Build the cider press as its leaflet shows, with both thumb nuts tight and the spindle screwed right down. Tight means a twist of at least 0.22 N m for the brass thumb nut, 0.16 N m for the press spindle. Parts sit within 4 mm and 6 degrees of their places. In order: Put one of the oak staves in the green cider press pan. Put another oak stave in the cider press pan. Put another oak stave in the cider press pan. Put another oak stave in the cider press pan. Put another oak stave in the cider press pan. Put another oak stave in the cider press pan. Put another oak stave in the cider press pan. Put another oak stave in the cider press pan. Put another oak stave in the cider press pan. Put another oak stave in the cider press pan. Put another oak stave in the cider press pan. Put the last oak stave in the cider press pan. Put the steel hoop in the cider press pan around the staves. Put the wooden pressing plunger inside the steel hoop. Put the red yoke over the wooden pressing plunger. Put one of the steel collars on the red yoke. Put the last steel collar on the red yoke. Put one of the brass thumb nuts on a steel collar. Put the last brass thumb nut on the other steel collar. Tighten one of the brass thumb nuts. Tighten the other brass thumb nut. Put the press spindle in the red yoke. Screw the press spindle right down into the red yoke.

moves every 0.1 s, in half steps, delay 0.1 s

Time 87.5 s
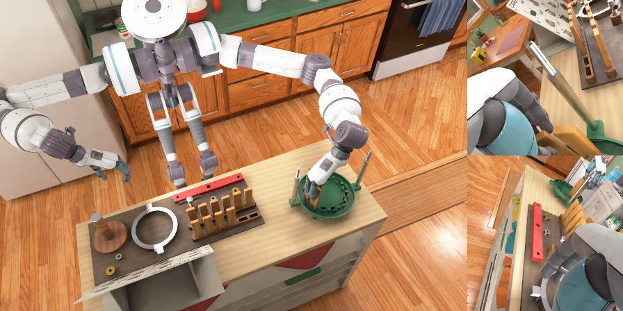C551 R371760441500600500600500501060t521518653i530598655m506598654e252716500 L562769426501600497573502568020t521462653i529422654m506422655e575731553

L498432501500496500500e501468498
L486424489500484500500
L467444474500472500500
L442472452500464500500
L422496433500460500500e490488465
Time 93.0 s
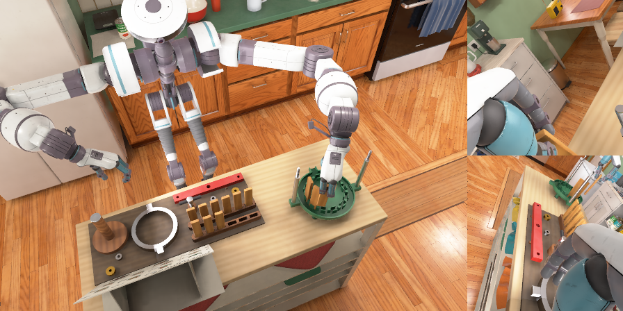C551 R371760441500600500600500501060t521518653i530598655m506598654e252716500 L568753419501600497521503598007t522456653i530428654m506429655e576721556

L504548507
L499526502500502500500
hold
hold
hold
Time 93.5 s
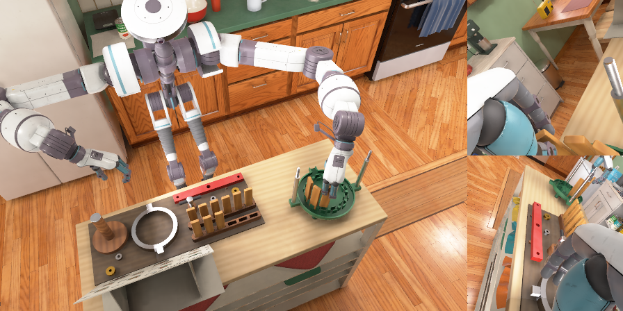C551 R371760441500600500600500501060t521518653i530598655m506598654e252716500 L571761421500600498526502597007t522456653i530428654m506429655e576725558

L499500498498506499500
L501502498497510497500
L501504498497510497500
L500508500
L500508500
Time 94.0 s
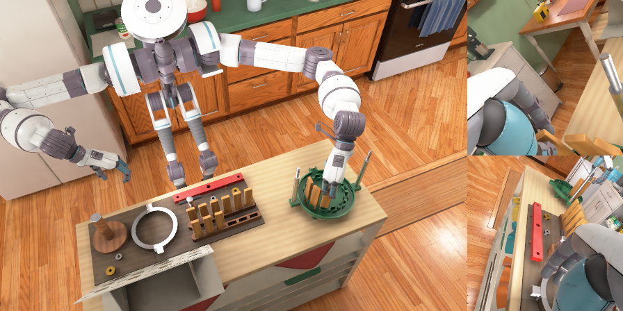C551 R371760441500600500600500501060t521518653i530598655m506598654e252716500 L571761421502600496531503595007t522456653i530428654m506429655e576726558

L502508499
L502510499
L500512500
L501514502
L498516501
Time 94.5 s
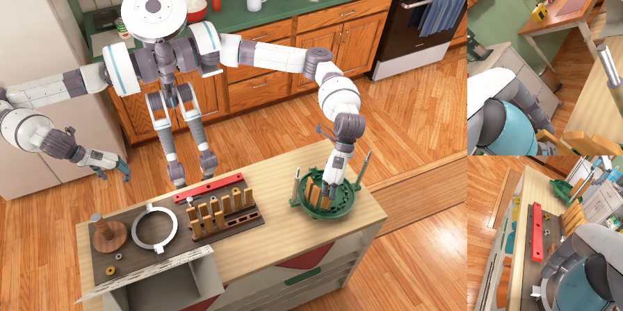C551 R371760441500600500600500501060t521518653i530598655m506598654e252716500 L571763421502600496531504595007t522456653i530428654m506429655e576727558

L498520501e501502502
L500522500e501502502
L500520500e501502504
L500518500
L500510500
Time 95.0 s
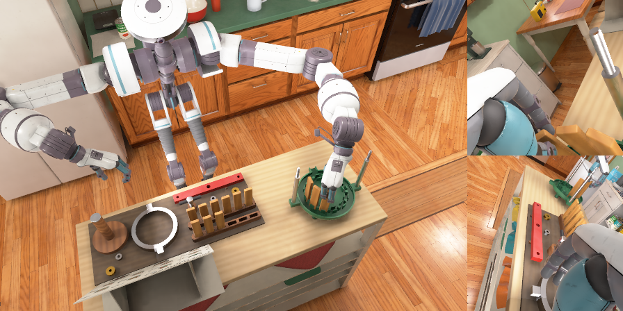C551 R371760441500600500600500501060t521518653i530598655m506598654e252716500 L571768421502600496531504595007t522456653i530428654m506429655e576728559

L501504502
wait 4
Lt501489497i500506498m500504498
Lt500496499i500502499m500502499
Lt500501500i500499500m500499500
hold
Lt500501500i500499500m500499500
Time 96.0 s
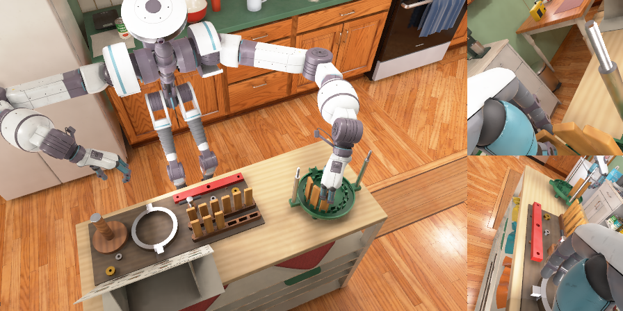C551 R371760441500600500600500501060t521518653i530598655m506598654e252716500 L571770421502600496531504595010t522457653i530427654m506428655e577728559

Lt500501500i500499500m500499500
Lt500503500i500497500m500497500
Lt500504500i500496500m500496500
Li500497500m500496500
Lt500501500m500497500
hold
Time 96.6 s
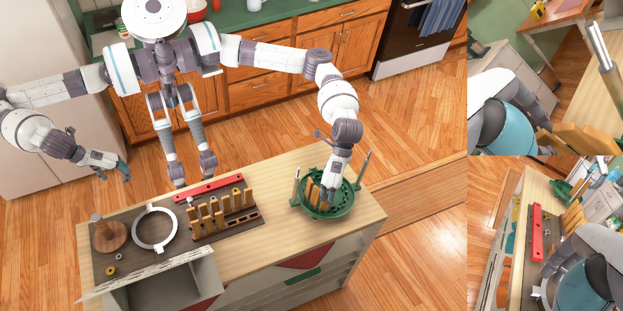C551 R371760441500600500600500501060t521518653i530598655m506598654e252716500 L571770421502600496531504595018t521462653i530423654m506423655e577728559

L499496498t500504500i500496500m500496500
L499488498t500504500
L500462500
L496438501500498500500
L484428494500492500500
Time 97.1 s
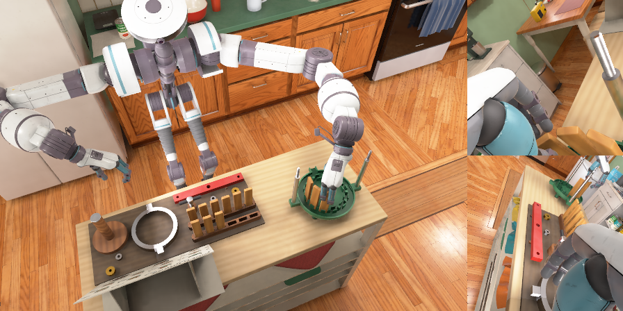C551 R371760441500600500600500501060t521518653i530598655m506598654e252716500 L571765421502600496531504595026t521465653i530419654m506419655e577727559

L466442485501486502500
L437468471501480502500e495474474
L411492460502478501500
L388504452502478499500
L378512453502478499500
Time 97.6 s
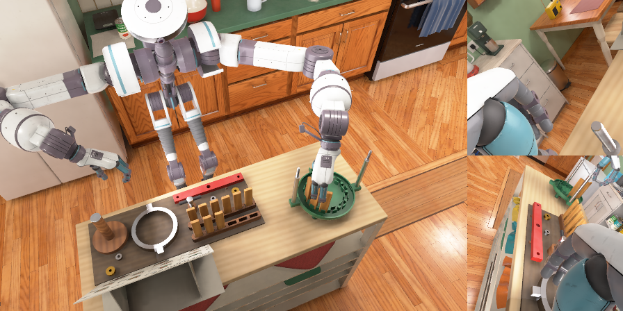C551 R371760441499600500600501501060t521518653i530598655m506598654e252716500 L557755415501600497517503599026t521465653i530419654m506419655e575722554

L371516457500478500500e481494443
L370520461500476500500e478494440
L370518468501476502500e472494433
L369514472501476502500e469496432
L368512478500476500500e464494427
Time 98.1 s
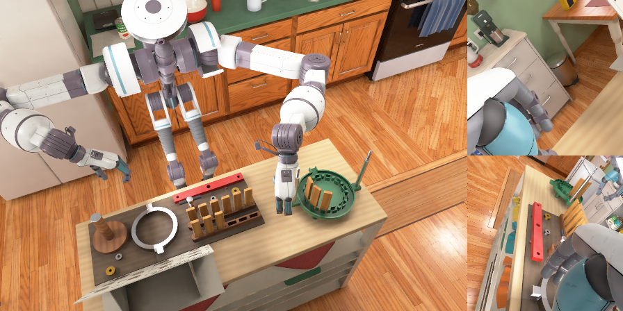C551 R371760441499600500600501501060t521518653i530598655m506598654e252716500 L525759406501600498496502600026t521465653i530419654m506419655e570721539

L367520487502476499500e462500428
L364508492500478500500e458494427
L363510501502478501500e453496424
L364510507502478501500e448496424
L370512511502478501500e444496425
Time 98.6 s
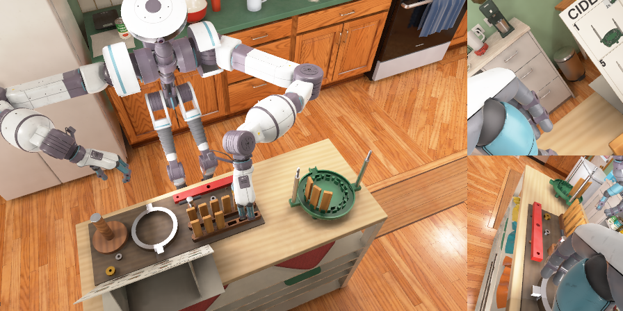C551 R371760441499600500600501501060t521518653i530598655m506598654e252716500 L491763404500600499476501597026t521465653i530419654m506419655e560720521

L394514508500482500500e447498434
L424510506500486500500e461500453
L461506503
hold
L500500500
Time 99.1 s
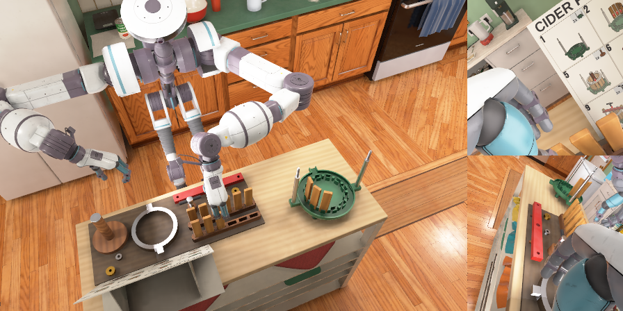C551 R370760441500600500600500501060t521518653i530598655m506598654e252716500 L471765405500600500464500593026t521465653i530419654m506419655e549719507

hold
hold
L500522500
L500546500t500497500i500501500m500503499
L501558502t500494500i500504500m500506499
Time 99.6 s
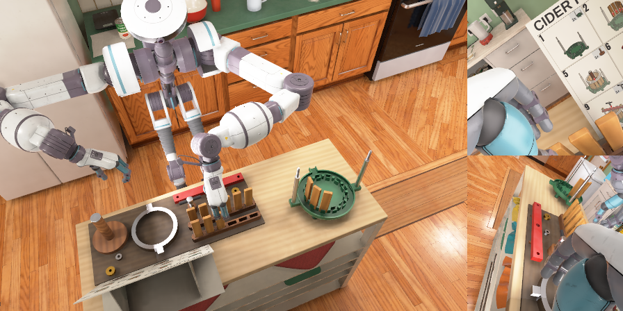C551 R370760441500600500600500501060t521518653i530598655m506598654e252716500 L471768406500600500465500594026t521465653i530419654m506419655e549720507

L500548500m500506500
L500534500t500495500i500505500m500505500e498510499
L498518499t500495500i500505500m500505500e500502500
Li500505500m500505500
L498502501t500495500i500505500m500505500
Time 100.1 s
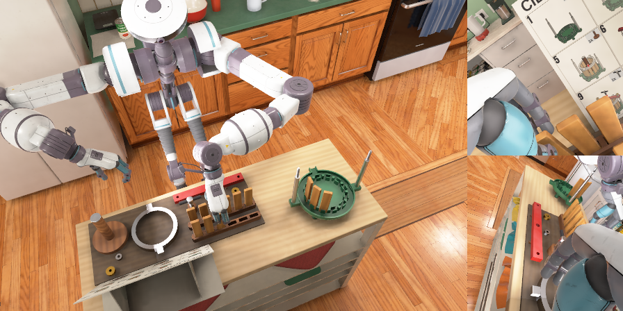C551 R371760441500600500600500501060t521518653i530598655m506598654e252716500 L471777405500600500465500594011t521458653i530425655m506427654e549725507

Lt500501500i500505500m500499500
Lt500498499i500501499m500501499
Lt501492498i500503499m500503499
L500482500t501486496i500505498m500505498
L499446502t502484495i500508497m501506498
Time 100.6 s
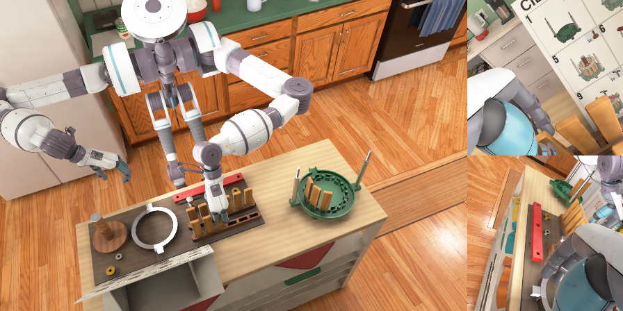C551 R371760441500600500600500501060t521518653i530598655m506598654e252716500 L471777406500600500465500594009t521457653i530428655m505429655e549725507

L499404502i499509497e497450497
L499372504e498430499
L499356504t501486496e496424499
L499354504502502499500e491430497
L502356501e486428496
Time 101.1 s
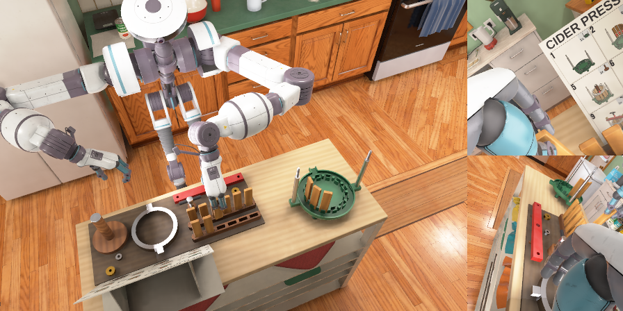C551 R371760441500600500600500501060t521518653i530598655m506598654e252716500 L471749406500600499465500594007t522456653i529428655m506429655e549713507

L508360498499504498500e487428500
L524364503e498434513
L544372516e510444526
L575392528500502500500e528458546
L604418536500504500500e546478564
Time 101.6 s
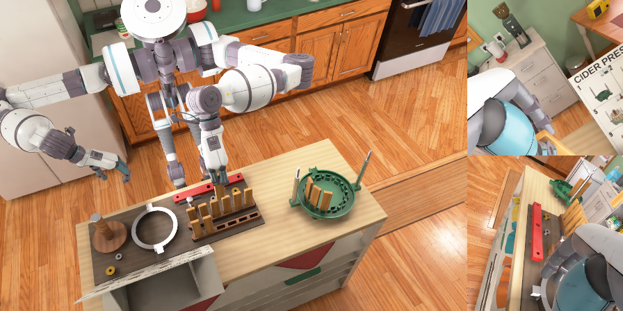C551 R370760441500600500600500501060t521518653i530598655m506598654e252716500 L476716408501600499467501594007t522456653i529428655m506429655e547697509

L627448542e559496579
R502498499500500500500 L636470545500502500500e563508588
L638488545e562520590
L640496542499502498500e555522586
L640500536e547522580
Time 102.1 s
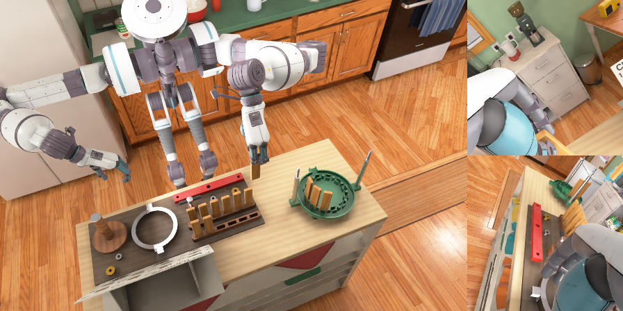C551 R371760441500600500600500501060t521518653i530598655m506598654e252716500 L509706419501600499469502595007t522456653i529428655m506429655e561696528

L636500524502502499500e538520572
L636504514502502499500e531522562
L640502507500502500500e523516550
L644502501499502498500e518516541
L647510496499502498500e514516533
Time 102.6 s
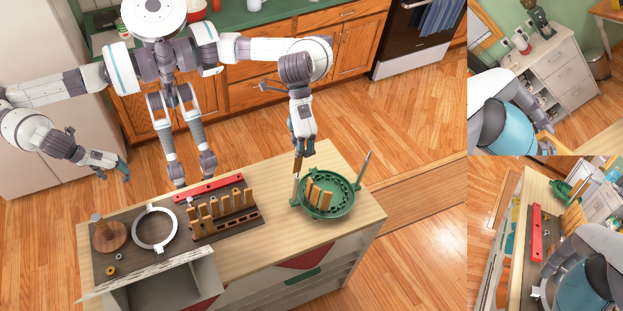C551 R371760441500600500600500501060t521518653i530598655m506598654e252715500 L544705423501600499471501596007t522456653i529428655m506429655e571701545

L641520492
L632538488499502498500
L611570488499502498500
L586598489498502499500e513540521
L556626492498502499500e514548527
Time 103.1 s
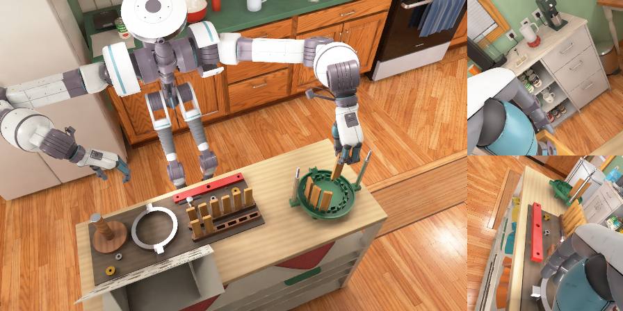C551 R371760441500600500600500501060t521518653i530598655m506598654e252716500 L576716421501600499473501596007t522456653i529428655m506429655e573706550

L530640497498502499500e514556533
L509644503499504498500e512562534
L501638510e511552536
L499624511e508544535
L497596505e505532524
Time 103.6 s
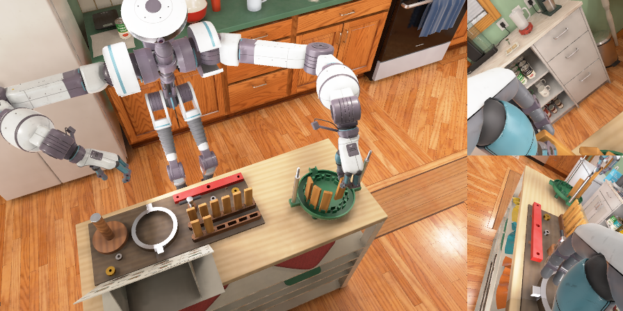C551 R371760441500600500600500501060t521518653i530598655m506598654e252716500 L582750421502600499476502597007t522456653i529428655m506429655e576720558

L498562499498500501500
L497530497t500487496m500507497
hold
hold
hold
L499500498498506501500
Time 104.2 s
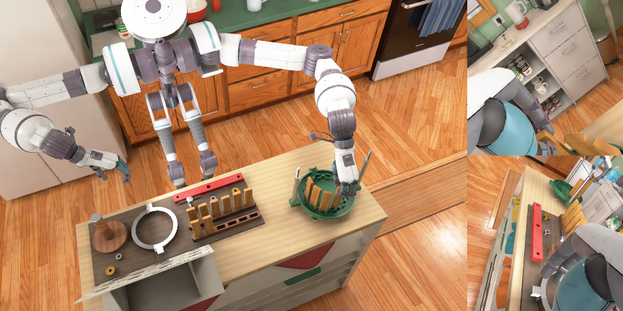C551 R371760441500600500600500501060t521518653i530598655m506598654e252716500 L582761421502600498476503597007t522456653i529428655m506429655e577725561

L499502496498510501500
L499504498498508501500
L499506498
L500506500
L500508500
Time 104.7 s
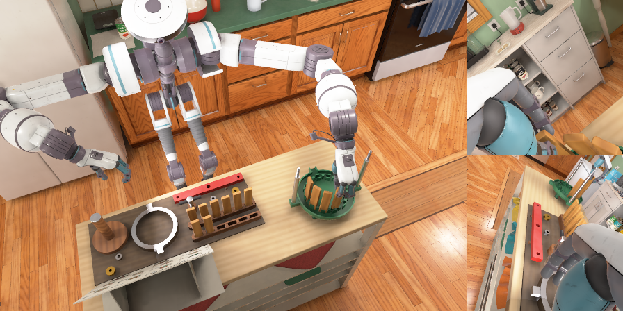C551 R371760441500600500600500501060t521518653i530598655m506598654e252716500 L581762421502600497480504598007t522456653i529428655m506429655e577725561

L500508500
L499512498
L499514498
L501516498
L502518499
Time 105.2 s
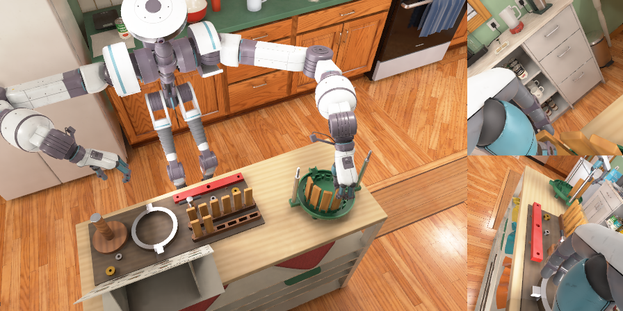C551 R371760441500600500600500501060t521518653i530598655m506598654e252716500 L581764420502600497480504598007t522456653i529428655m506429655e577726561

L500520500
L498520501
L500518500
L501512502
hold
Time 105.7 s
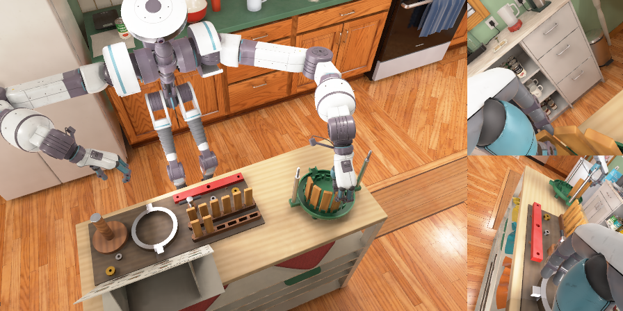C551 R371760441500600500600500501060t521518653i530598655m506598654e252716500 L581769420502600497480504598007t522456653i529428655m506429655e577728561

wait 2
Lt500490497i501507498m500505498
Lt500497499i500502499m500502499
Lt500501500i500499500m500499500
hold
Li500499500m500499500
Lt500501500i500499500m500499500
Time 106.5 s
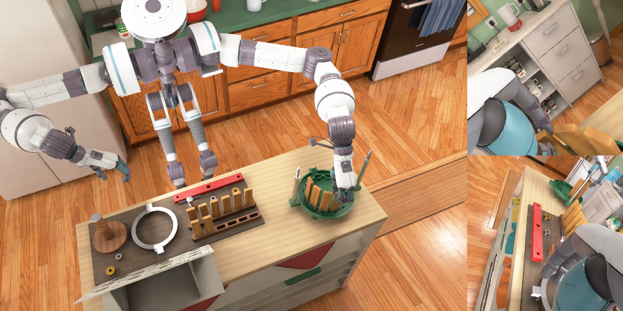C551 R371760441500600500600500501060t521518653i530598655m506598654e252716500 L581770421502600497480504598010t521458653i529427655m506428655e577728562

Lt500503500i500497500m500497500
Lt500505500i500494500m500494500
Li500496500
Lt500502500i500499500
hold
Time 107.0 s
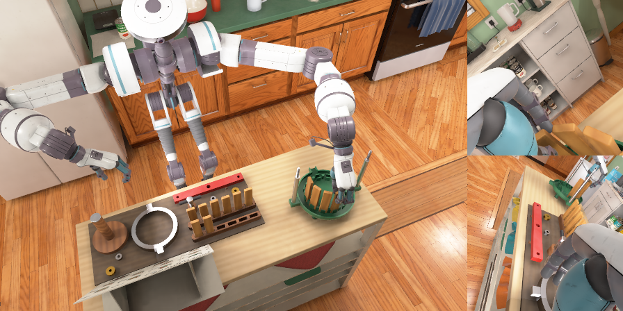C551 R371760441500600500600500501060t521518653i530598655m506598654e252716500 L581770421502600497480504598020t521462653i529421655m506422655e577728562

L500496500t500503500i500497500m500497500
L499488498
L499456498
L498428499e500470492
L483420492
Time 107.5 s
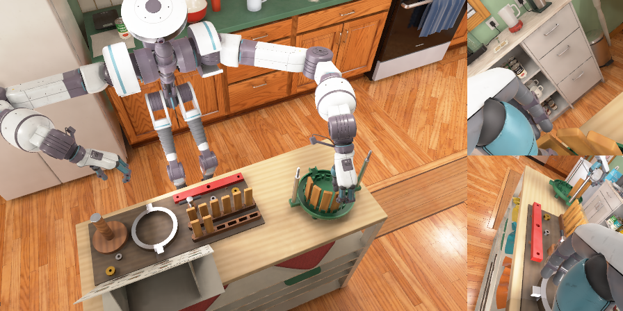C551 R371760441500600500600500501060t521518653i530598655m506598654e252716500 L582765420502600497480504598026t521465653i529419655m506419655e577728561

L459440483502498501500
L424474468502496501500
L396498458502494499500e487492450
L375512449502494499500e482496441
L365508446e477496430
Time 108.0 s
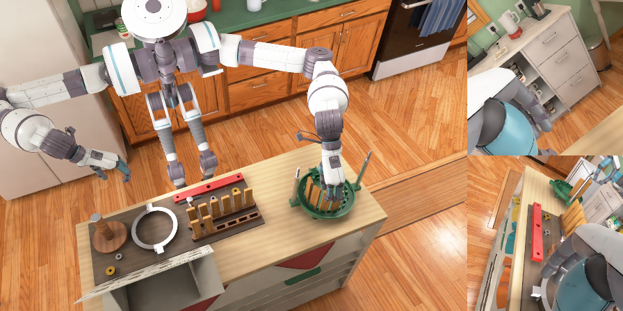C551 R371760441500600500600500501060t521518653i530598655m506598654e252716500 L565755414502600498477503597026t521465653i529419655m506419655e575723554

L362508449500496500500e472500427
L362512455500496500500e470502427
L362514464501494502500e468502428
L360516470502494501500e466504429
L360512479e462500428
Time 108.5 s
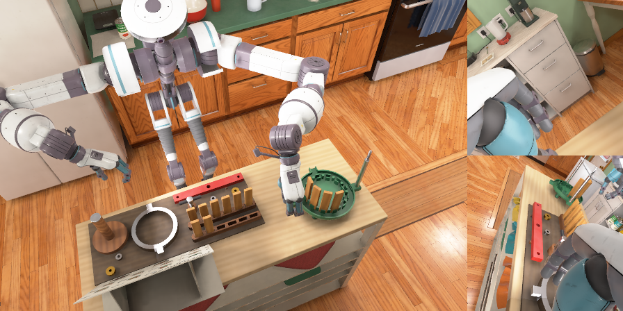C551 R371760441500600500600500501060t521518653i530598655m506598654e252716500 L530759403501600499473502596026t521465653i529419655m506419655e568723536

L358512486500496500500e461500432
L355516490500494500500e456502429
L354518493501494502500e451504425
L356516499501496502500e450502429
L359516504502496501500e446502430
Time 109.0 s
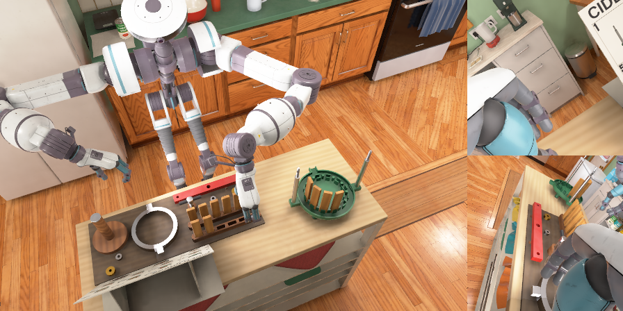C551 R371760441500600500600500501060t521518653i530598655m506598654e252716500 L494762400500600499468501595026t521465653i529419655m506419655e558723518

L363512503502496499500e439502428
L369514501502496499500e435504427
L391514499500496500500e440504438
L419510501e456502457
L456502500500498500500
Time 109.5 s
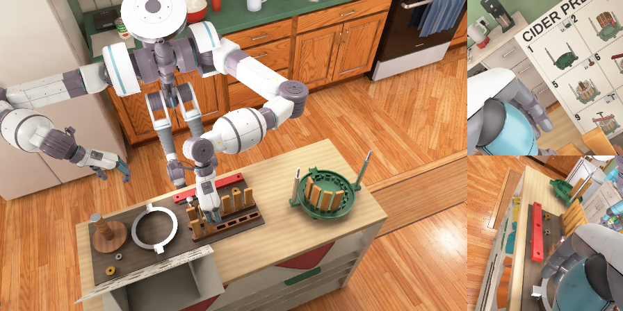C551 R370760441500600500600500501060t521518653i530598655m506598654e252716500 L463766401500600500465500594026t521465653i529419655m506419655e543724501

hold
hold
hold
hold
L502524501
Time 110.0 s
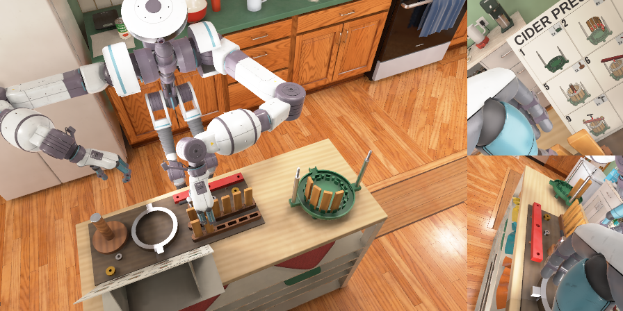C551 R371760441500600500600500501060t521518653i530598655m506598654e252716500 L460766401501600500464500593026t521465653i529419655m506419655e540724498

L505546503t500497500i500502500m500503500
L506558505t500494500i500505500m500506500
L503548503t500494500i500505500
L499532502t500494500i500506500m500506500
L499516502t500495500i500506500m500506500
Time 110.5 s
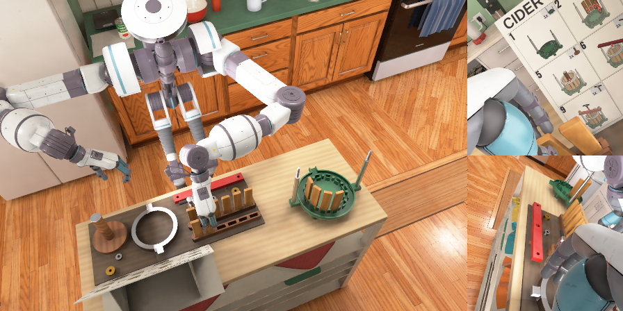C551 R371760441500600500600500501060t521518653i530598655m506598654e252716500 L460776401501600500464500593016t521460653i529423655m506424655e541729499

Lt500495500i500506500m500506500
Lt500497500i500506500m500506500
Lt500496499i500502499m500502499
Lt501490497i500505498m500503498
Lt501485495i500507497m500504497
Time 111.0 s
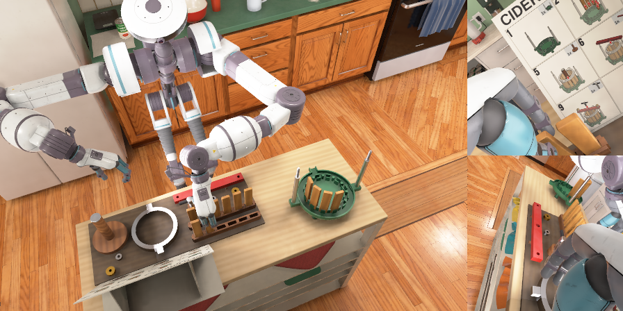C551 R371760441500600500600500501060t521518653i530598655m506598654e252716500 L460777402500600500464500593009t521458654i530428655m506429656e541731499

L499482498t501484495i500509497m501505497e499484498
L499446496i500510497m501507497e499466496
L499402496e496446493
L500374500500496500500e491434490
L504360501500494500500e489426491
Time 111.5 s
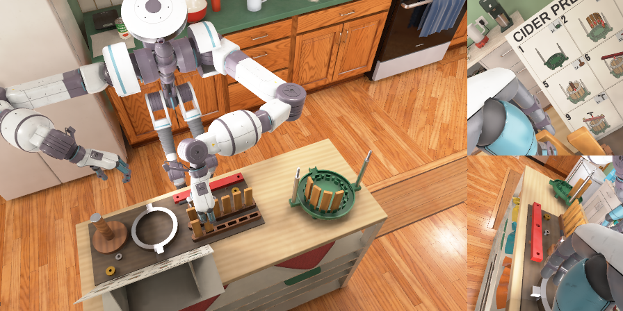C551 R371760441500600500600500501060t521518653i530598655m506598654e252716500 L460764401500600500464500593007t521456654i530429655m506429655e540725499

L508356498500492500500e485422490
L525366499500492500500e497428503
L548380507500490500500e509434516
L582406516500490500500
L611434524500490500500
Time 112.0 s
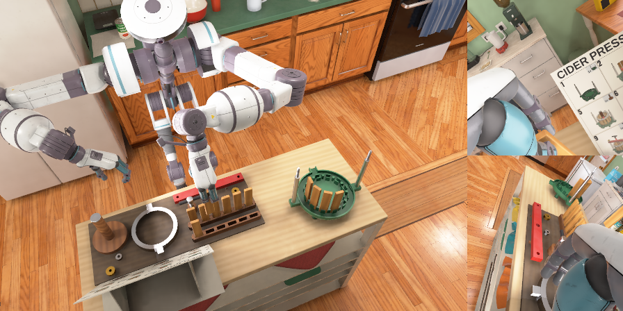C551 R370760441500600500600500501060t521518653i530598655m506598654e252716500 L467731402500600499457501590007t521456654i530429655m506429655e540707499

L631460526499492498500e561492565
L638482528501492498500e566500574
L636494529502492499500e561506574
L634504529502492499500e561512578
L633500527499492498500e554510576
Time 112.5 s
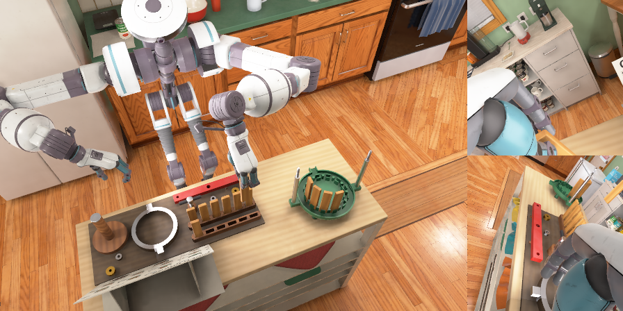C551 R371760441500600500600500501060t521518653i530598655m506598654e252715500 L499724408501600500451501587007t521456654i530429655m506429655e554705515

L637494526499492498500e549512575
L641496525499492498500e544514572
L644502522500492500500e540512572
L645504520499492498500e534510567
L643502518499492498500e528506559
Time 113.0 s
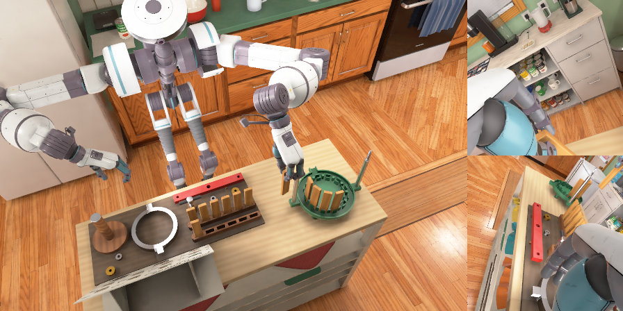C551 R371760441500600500600500501060t521518653i530598655m506598654e252716500 L534724415501600499445501584007t521456654i530429655m506429655e566708533

L640506521499492498500e525512555
L638500524499492498500e522508554
L638502530499492498500e520506555
Re500502500 L639502532499492498500
L627508529498492499500
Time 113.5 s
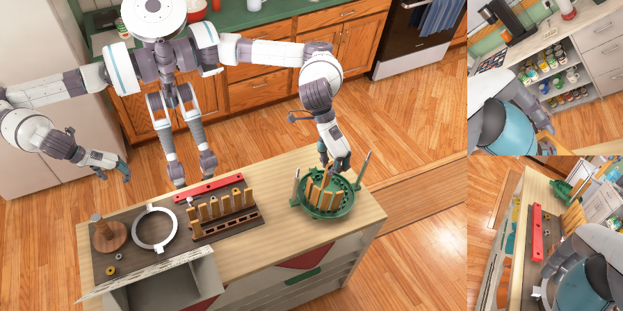C551 R371760441500600500600500501060t521518653i530598655m506598654e252715500 L570725420502600500440502580007t521456654i530429655m506429655e573710547

L607526525500492500500e512516532
L573546514498494499500t502484495e510516528
L540582507499494498500e509528531
L515614502499492498500e509542522
L504626499499492498500e506544521
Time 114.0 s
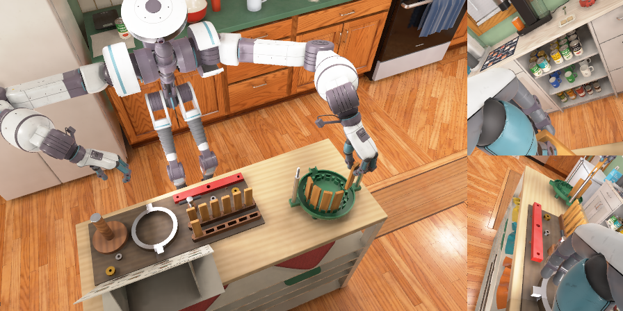C551 R371760441500600500600500501060t521518653i530598655m506598654e252716500 L590737425502600499435502576007t522456654i530429655m506429655e576715555

L498626499499494498500e505546517
L496596499498496499500e503530512
L496566501
L498528501
L498506501500500500500
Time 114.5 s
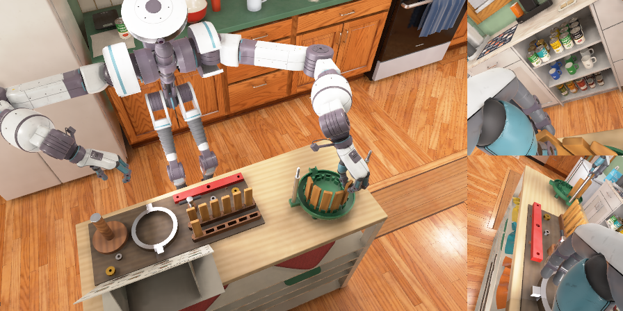C551 R371760441500600500600500501060t521518653i530598655m506598654e252716500 L590761424503600499432503573007t522456654i530429655m506429655e577723559

hold
L500500500
hold
L505500503499500502500
L506500505
L506502507
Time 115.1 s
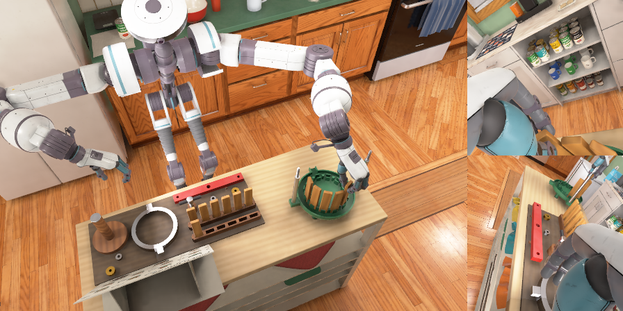C551 R371760441500600500600500501060t521518653i530598655m506598654e252716500 L590761425503600498432503573007t522456654i530429655m506429655e577724559

L503506503
L502508501
L502508499
L500508500
L501510502
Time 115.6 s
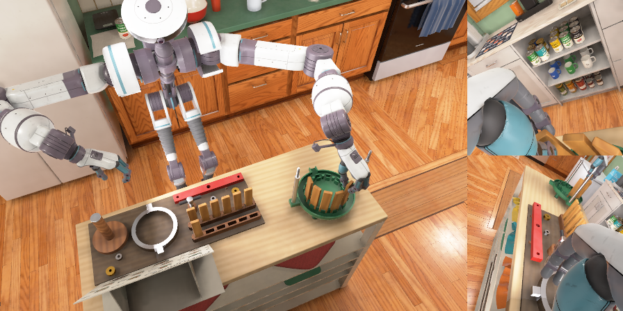C551 R371760441500600500600500501060t521518653i530598655m506598654e252716500 L591763425502600498432503573007t522456654i530429655m506429655e577724561

L501514502
L500518500
L500520500
L500520500
L500520500
